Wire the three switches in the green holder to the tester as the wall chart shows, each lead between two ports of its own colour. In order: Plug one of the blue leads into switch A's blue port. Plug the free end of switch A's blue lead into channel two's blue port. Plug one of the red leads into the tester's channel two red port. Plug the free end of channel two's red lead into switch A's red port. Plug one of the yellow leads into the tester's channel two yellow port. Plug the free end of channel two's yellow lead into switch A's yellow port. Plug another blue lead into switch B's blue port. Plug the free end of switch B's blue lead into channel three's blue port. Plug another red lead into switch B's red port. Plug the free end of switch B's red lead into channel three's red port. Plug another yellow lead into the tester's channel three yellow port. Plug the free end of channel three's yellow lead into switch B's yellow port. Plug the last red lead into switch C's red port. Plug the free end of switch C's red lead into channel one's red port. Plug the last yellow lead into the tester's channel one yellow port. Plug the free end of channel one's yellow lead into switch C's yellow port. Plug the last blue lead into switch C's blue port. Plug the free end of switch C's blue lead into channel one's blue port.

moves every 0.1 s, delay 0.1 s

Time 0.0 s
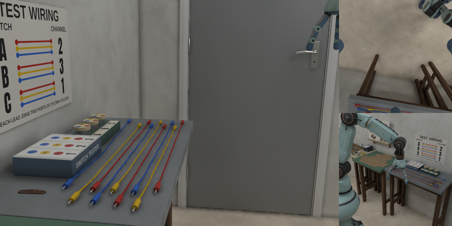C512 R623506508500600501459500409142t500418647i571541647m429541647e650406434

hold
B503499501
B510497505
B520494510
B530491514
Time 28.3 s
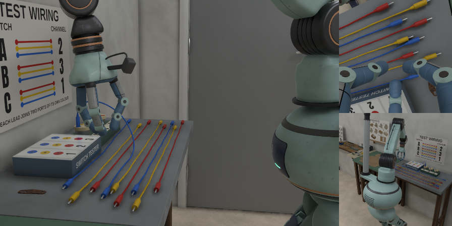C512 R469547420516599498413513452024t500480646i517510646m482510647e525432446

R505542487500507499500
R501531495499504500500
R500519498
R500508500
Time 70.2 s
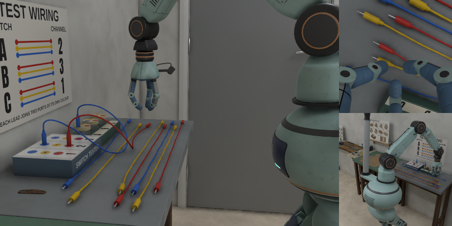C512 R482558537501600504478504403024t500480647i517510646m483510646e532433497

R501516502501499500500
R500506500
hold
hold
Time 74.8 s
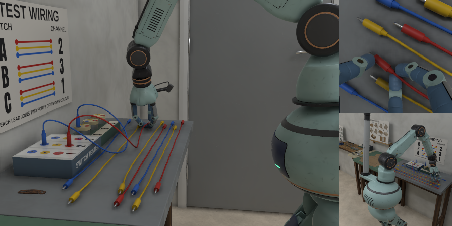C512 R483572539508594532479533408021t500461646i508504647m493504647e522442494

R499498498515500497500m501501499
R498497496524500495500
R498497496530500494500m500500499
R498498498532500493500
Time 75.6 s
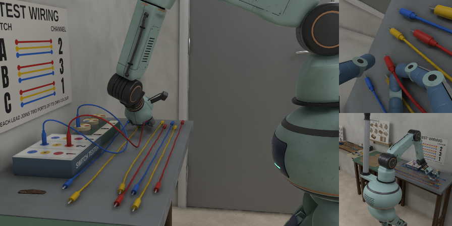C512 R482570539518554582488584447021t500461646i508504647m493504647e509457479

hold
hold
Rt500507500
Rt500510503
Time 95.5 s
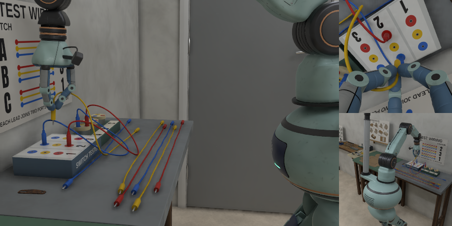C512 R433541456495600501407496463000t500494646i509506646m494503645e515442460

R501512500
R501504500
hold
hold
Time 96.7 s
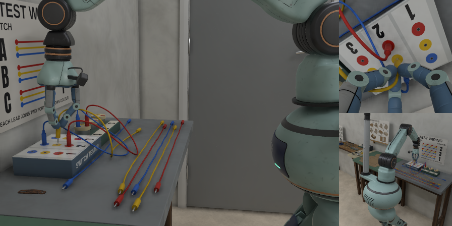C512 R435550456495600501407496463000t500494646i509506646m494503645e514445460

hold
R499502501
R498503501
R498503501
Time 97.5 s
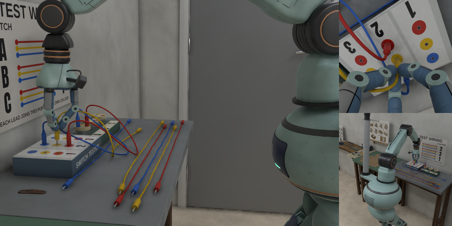C512 R434552456495600501407496463000t500494646i509506646m494502645e513446460

R498503501
R498503500
R498503500
R498505500
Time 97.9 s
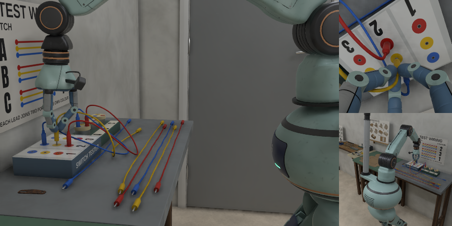C512 R433553456495600501407496463000t500494646i509506646m494502645e512447460

R498507500
R498510500
R498511500
R499510500
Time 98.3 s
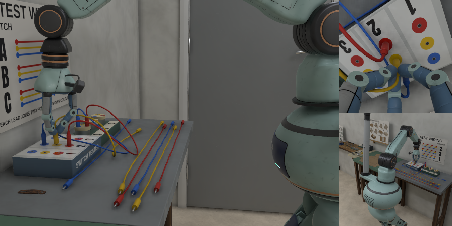C512 R433555456495600501407496463000t500494646i509507646m494502645e511449460

hold
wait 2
R499501500
hold
hold
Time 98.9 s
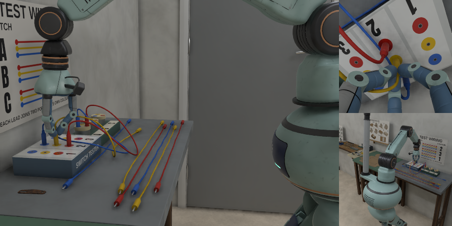C512 R433555456495600501407496463000t500494646i509507646m494502645e511450460

hold
R500500500
hold
hold
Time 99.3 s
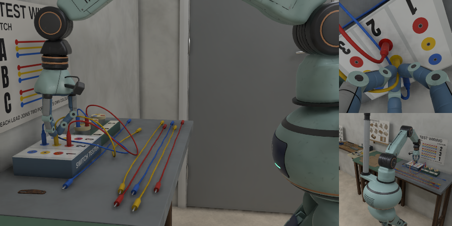C512 R433555456495600501407496463000t500494646i509507646m494502645e511450460

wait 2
R500502500t500511493i485490490m513494491
R500504500t500501497i494495495m504499496
R501505499t500490500i504501499m493506500
Rt500487501i508503501m489508502
R500504500t500486502i509504502m489509503
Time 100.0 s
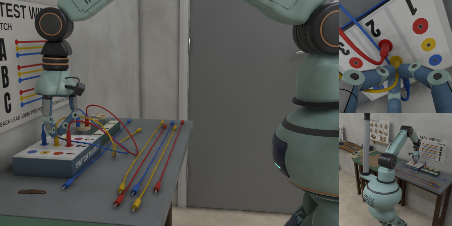C512 R433556456495600501407495463006t500489645i510507645m491503644e511450460

Rt500492501i508504502m490508503
Rt500498500i503502500
Ri500500499m495504501
R500499500i499499500
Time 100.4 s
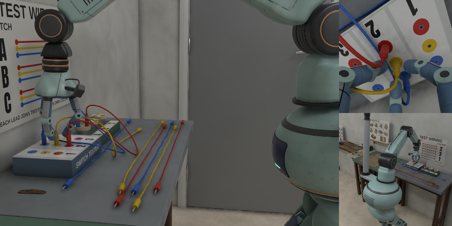C512 R433557456495600501407496463027t500479647i518511647m481511647e511450460

R501498500m498501500
R501495500m500501500
R500491500m501500500
R499481500500499500500m501499500
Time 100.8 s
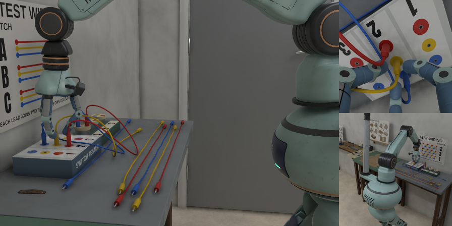C512 R433555456495600501407496463027t500480646i518510647m479512647e511449460

R499468501m502499500
R502456507500496500500m502499500
R508447517501491499500m502498500
R518452530501485498500
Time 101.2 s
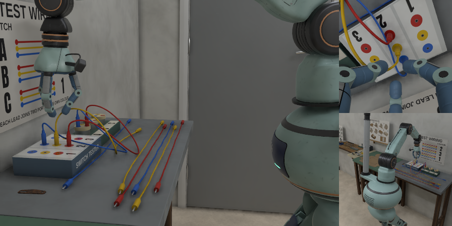C512 R433540458495600501409496458025t500480646i518510647m481511647e515443460

R529468544501479498500
R535485554501476497500
R536496558502476497500
R535505559502477497500
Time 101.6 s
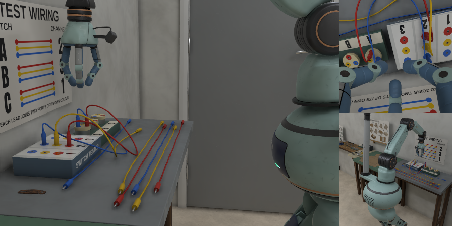C512 R446528478497600501426499433024t500480646i518510647m482510647e525430468

R536511560502477497500
R536518558502479497500
R534525555502480498500
R530535549502482498500
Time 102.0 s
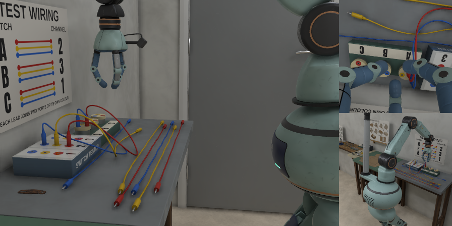C512 R461534503499600503452502412024t500480646i518510647m482510647e532426478

R527545543502485498500
R521551533501488499500
R514549520501493499500
R510542510501496499500
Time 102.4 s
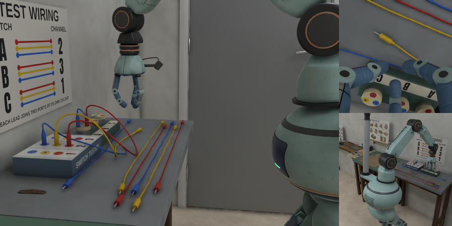C512 R472553520501600504471504404024t500480646i518510647m482510647e530431488

R505530504
R503517501
R501507500
hold
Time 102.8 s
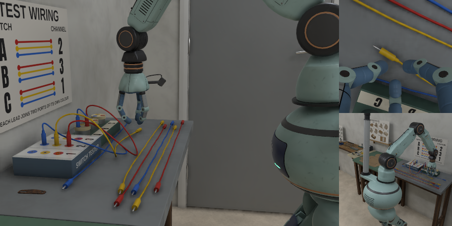C512 R474564522501600504474505404024t500480646i518510647m482510647e525437492

hold
hold
Rt500494499i496498500m505498500
hold
Rt500493500i495498500m505498500
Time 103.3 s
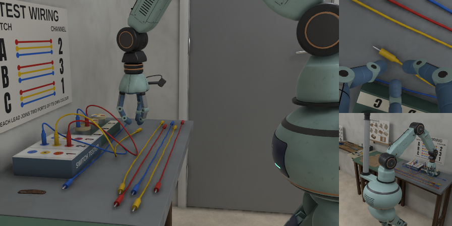C512 R474564522501600505474505404024t500477646i516509647m484509647e525437492

Rt500491501i496498500m503498500
Rt500490501
Rt500490501
Rt500493500
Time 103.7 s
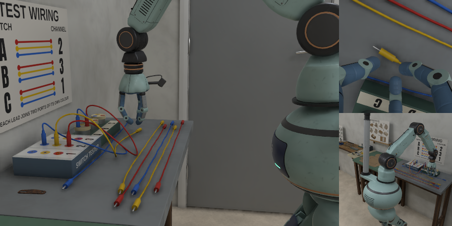C512 R474564522501600505474505404025t500466647i512507647m488507647e525437492

hold
Rt500498500
hold
hold
R501508501500503500500
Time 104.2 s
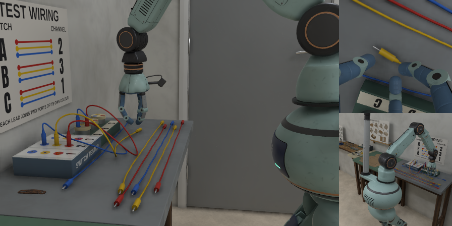C512 R474564522501600505474505404028t500461647i511507647m488507647e525437492

R502516502500506500500
R501518503500505500500
R501514502
R501510500
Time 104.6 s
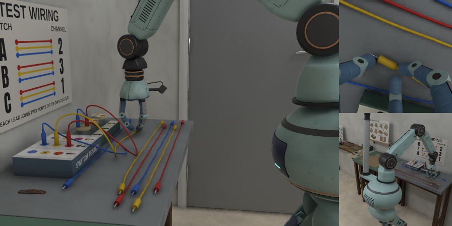C512 R475570523502600504468505405028t500461647i511507647m488507647e523441493

R501505500
hold
R500501500t500500499m500500499
hold
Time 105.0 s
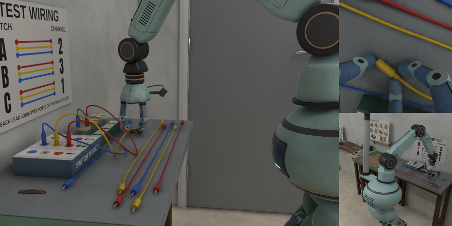C512 R475572523501600505468505405028t500461647i511507647m488507647e522442494

Rt500500499m500500499
Rt500501499i501501499
R500501500t500501500i496498500m504498500
hold
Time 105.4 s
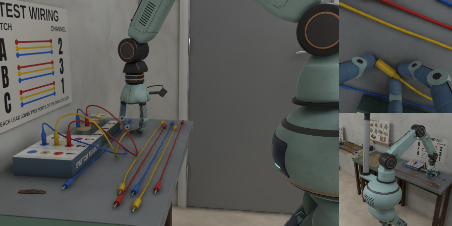C512 R475572523501600505468505405028t500461646i511507646m488507646e522442494

Rt500501501i496498500m504498500
Rt500501502i496498500m503498500
R500501500t500500501i496498500m503498500
Ri496498500m504497500
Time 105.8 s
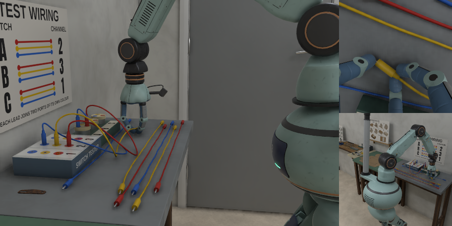C512 R475572523501600505468505405023t500461647i508505647m491505647e522442494

Ri495497499
Rt500499499i495497498m505497499
Ri497498498m504498498
Rt500500498i502500499m502500498
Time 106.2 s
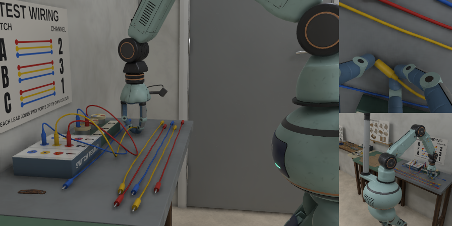C512 R475572523501600505468505405018t500460647i505503647m494503647e522442494

hold
Rt500501501i502501500m498501500
Rt500502502i500501500
Rt500504502
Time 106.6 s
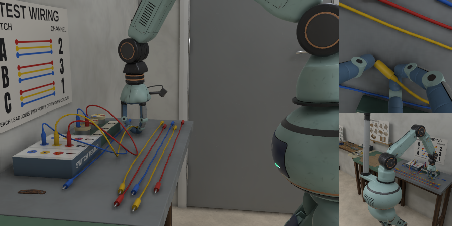C512 R475572523501600505468505405020t500460646i507503646m494503646e522442494

R500500500502500500500t500504502
R501500498511500496500t500504501
R501498496523500492500t500502499
R499497496529500490500t500500497m501500499
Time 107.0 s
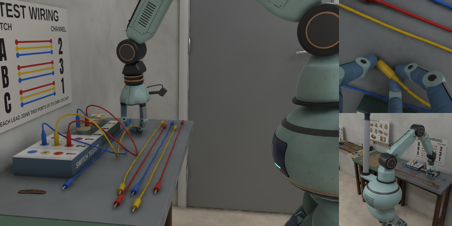C512 R476572523506599516468517407019t500464648i507504647m492504647e521442491

R497497498531500490500t500496496
R498497499532500490500t500496498m501500500
R498497499532500490500t500497501
R498499498532500490500
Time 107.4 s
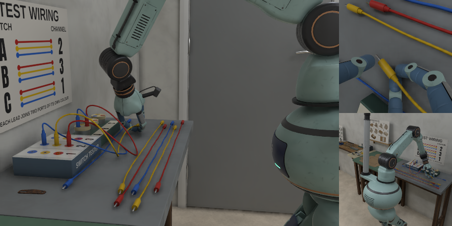C512 R476570523520580556474560424021t500460645i507504647m493504647e514447479

R498500498531500490500
R498499498521500494500t500501501
Rt500501500
hold
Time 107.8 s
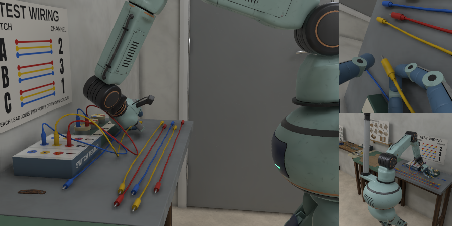C512 R475569523527554580482584449022t500460647i507504647m493504647e505462470

R500500500501500500500
hold
hold
hold
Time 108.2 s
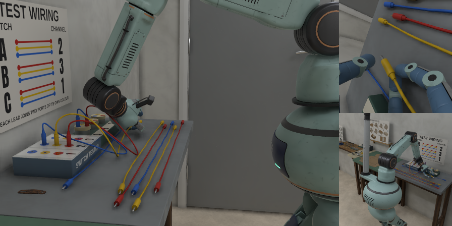C512 R475569523527553580482585450021t500461646i507504647m493504647e505463469

hold
Rt500512502
Rt500510503
Rt500511502
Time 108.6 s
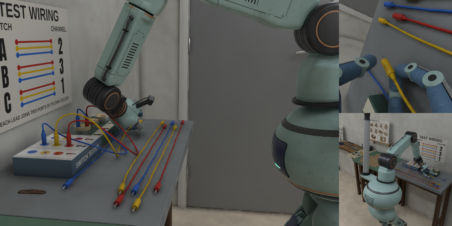C512 R475569523527553581482585450018t500466648i507504647m493504647e505463469

Rt500515499
Rt500516498
Rt500512498
Rt500510497
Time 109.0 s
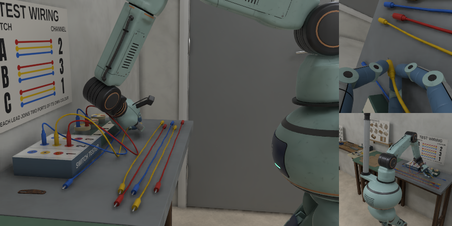C512 R475569523527553581482585450008t500481648i507504647m493504647e505463469

Rt500511496m501498499
Rt500512495m501497498
Rt500511494i498497499m502495497
Rt500508495i497495498m503494496
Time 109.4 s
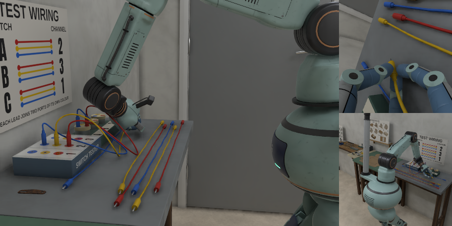C512 R475569523527553581482585450004t500489646i508506647m492506647e505463469

Rt500504496i496494497m505492495
hold
R500496500499499500500t500501500i494497497m506497497
R501486500496497500500t500507498i487495493m512495494
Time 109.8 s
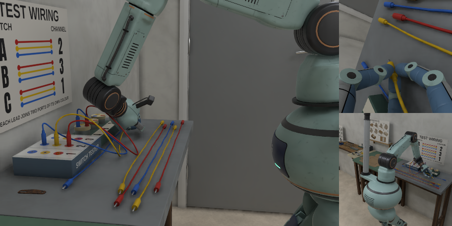C512 R475569523527553581482585450004t500489645i508503647m490504646e505463469

R500475499493495500500t500512494i482492488m518492489
R498464498489493500500t500513493i482491488m518491489
R495455497485490500500m517490489
R492445496481487500500m517489489
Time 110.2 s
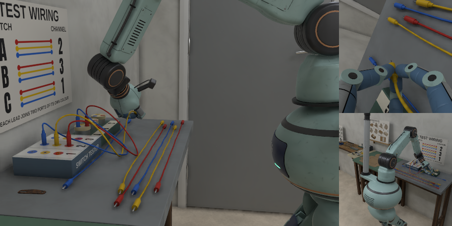C512 R475559522522561577486580441003t500490645i507504647m492506646e511450470

R489442493477485500500
R485445489476485500500
R479450486476485500500
R471457482475484500500
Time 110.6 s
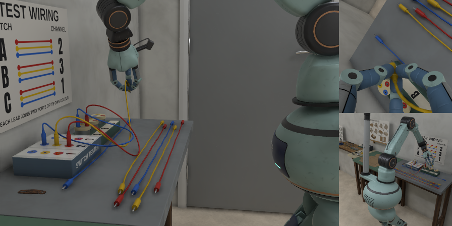C512 R468534517505584554504553416004t500489645i507505647m491506647e529427472

R464467476475484500500i484489489m517487488
R457479471476484500500
R453495468478485500500
R454517470481487500500
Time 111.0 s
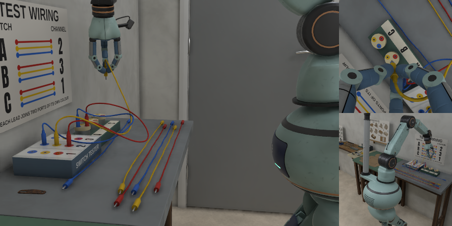C512 R452522506496598522525522406004t500488646i507505647m491506647e533424474

R462534476484490500500
R477542486490494501500m516486488
R490541494495498501500
R497533498
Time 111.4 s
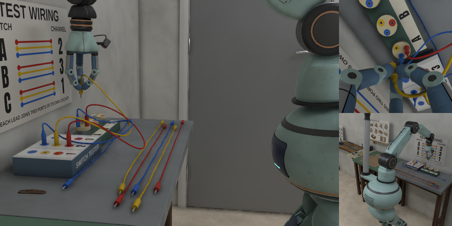C512 R438535497494600503537505407005t500488646i507505647m491506647e521437477

R500522500i485489489
R501510500
hold
hold
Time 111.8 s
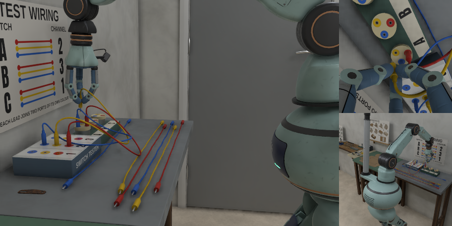C512 R438543496494600501537504407005t500488646i507504647m491506647e518441478

R503510501t500514492m515485488
R506518502
R505518501i486488490
R502513500
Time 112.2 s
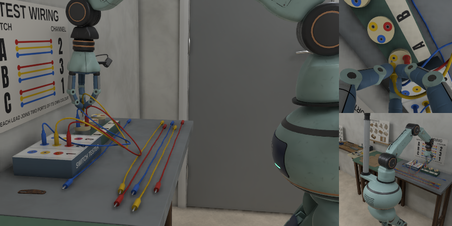C512 R439547497494600501537504407005t500488646i507504647m491505647e517442479

R500508499
hold
Rt500514493i482490487m519490487
hold
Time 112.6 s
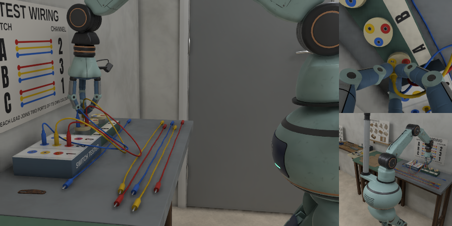C512 R440550497494600501537504407005t500487646i507503647m491505647e516443479

hold
R500501499
R500503497
R499504497
